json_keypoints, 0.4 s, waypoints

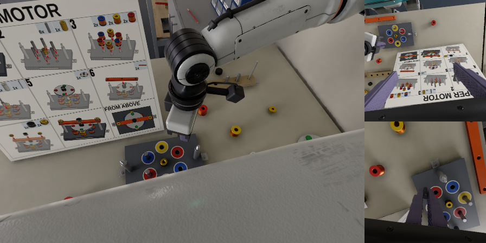R 328 -73 89, 1 0 -100, -86 50 -1, 10. L 397 190 479, 0 0 -100, 0 100 0, 128. Base. Head -14 60. Camera 135 -16 509, 49 -12 -87, -24 -97 0
{"right": {"points": [326.8, -72.8, 209.0, 341.0, -80.8, 89.1, 314.7, -65.5, 88.9]}, "left": {"points": [396.9, 190.0, 598.6, 396.8, 263.9, 478.5, 397.0, 115.9, 478.7]}, "base": [0.0, 0.0, 0.000], "head": [-0.237, 1.047]}

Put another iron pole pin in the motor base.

{"right": {"points": [259.3, -43.5, 192.0, 268.1, -48.6, 72.0, 250.4, -38.3, 72.0]}, "left": {"points": [396.9, 190.2, 598.4, 396.8, 264.0, 478.3, 397.1, 116.0, 478.5]}}
